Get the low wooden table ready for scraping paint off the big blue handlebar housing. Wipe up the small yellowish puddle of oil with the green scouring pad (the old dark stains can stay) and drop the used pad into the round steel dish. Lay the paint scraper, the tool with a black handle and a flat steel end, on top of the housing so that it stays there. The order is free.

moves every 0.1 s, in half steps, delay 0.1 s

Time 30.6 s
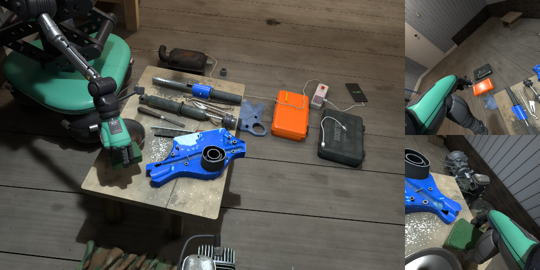C548 R451714422499600500542500409048t515511625i524574626m507575626r490540565l478539558e382635495 L519627534500600500400500509096t515512623i521394624m504394625r487393622l472396602e460614607

R478500608e429478526
R479502602e439478517
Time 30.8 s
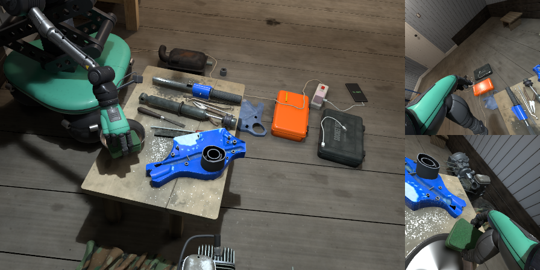C548 R449713433499600500542500409048t515511625i524574626m507575626r490540565l478539558e374633498 L518627534500600500400500509096t515512623i521394624m504394625r487393622l472396602e460614607

R485500583e454480509
R490500556e471486503
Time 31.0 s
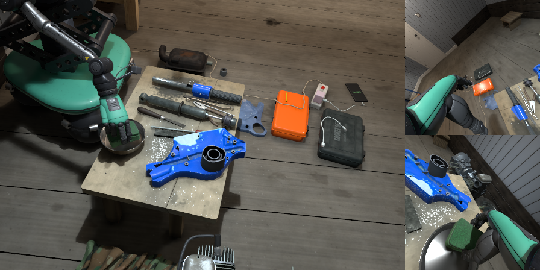C548 R447713443500600500542500409048t515511625i524574626m507575626r490540565l478539558e367631500 L519627534500600500400500509096t515512623i521394624m504394625r487393622l472396602e460614607

R496498528e487492500
Re495498497
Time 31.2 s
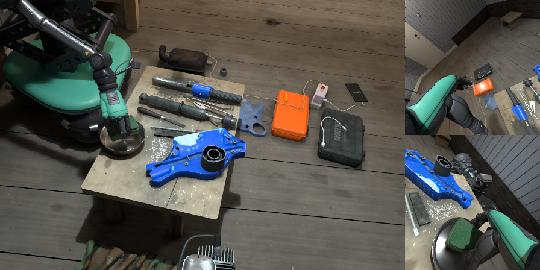C548 R446713448500600500542500409048t515511625i524574626m507575626r490540565l478539558e364629501 L519627534500600500400500509096t515512623i521394624m504394625r487393622l472396602e460614607

hold
hold
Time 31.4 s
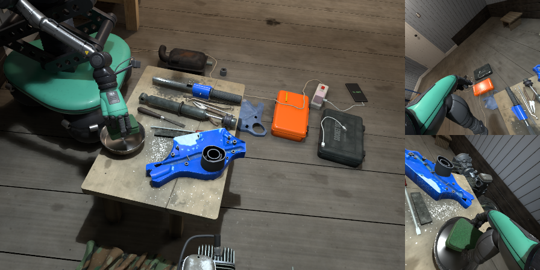C548 R446713449500600500542500409048t515511625i524574626m507575626r490540565l478539558e363629501 L518627534500600500400500509096t515512623i521394624m504394625r487393622l472396602e460614607

R499520502e505500487
R498540504e511502476
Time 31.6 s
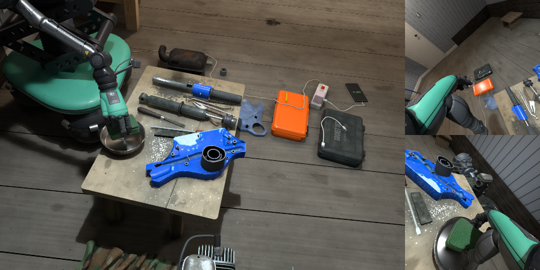C548 R446713449500600500542500409048t515511625i524574626m507575626r490540565l478539558e363629501 L519627534500600500400500509096t515512623i521394624m504394625r487393622l472396602e460615607

R499548502e512502473
R499542502i499498500e514502474
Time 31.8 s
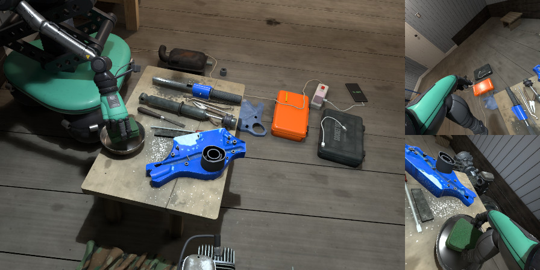C548 R446718449499600500542501409048t515511625i524574626m507575626r490540565l478539558e364629498 L518627534500600500400500509096t515512623i521394624m504394625r487393622l472396602e460614607

R498524499t500502500i500502500m500501500e509500484
Rt500497500i500510500m500509500l501500501e503500495
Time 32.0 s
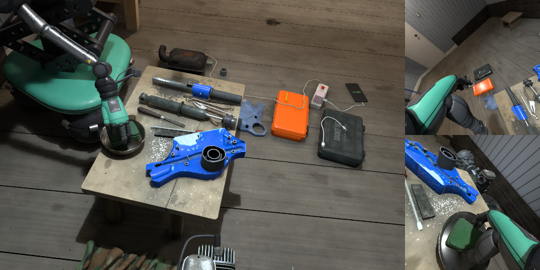C548 R446723449499600500542501409049t515511625i524574626m507575626r490540565l478539558e366630496 L519627534500600500400500509096t515512623i521394624m504394625r487393622l472396602e460614607

R500500500t500494500i500514500m500513500r500500501
Rt500494499i500512499m500511499l500500501
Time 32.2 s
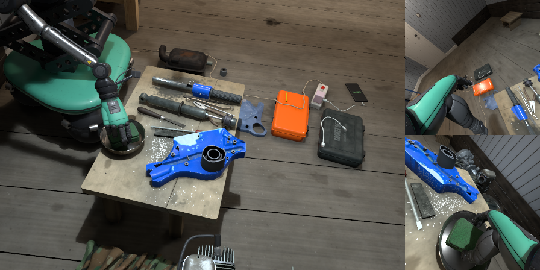C548 R446723449500600500542501409055t515509625i524579626m507580626r490540565l479539559e366630495 L518627534500600500400500509096t515512623i521394624m504394625r487393622l472396602e460614607

Rm500507499
Rt500498500i500502500m500502500
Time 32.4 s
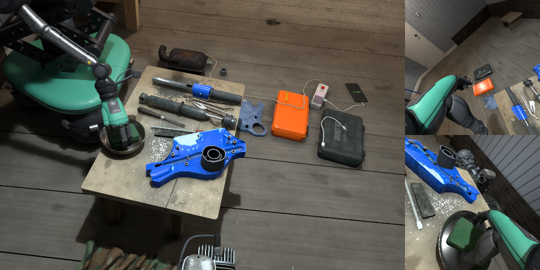C548 R446723449500600500542501409070t515505624i524589625m507589625r491540566l479539560e366630495 L519627534500600500400500509096t515512623i521394624m504394625r487393622l472396602e460614607

hold
hold
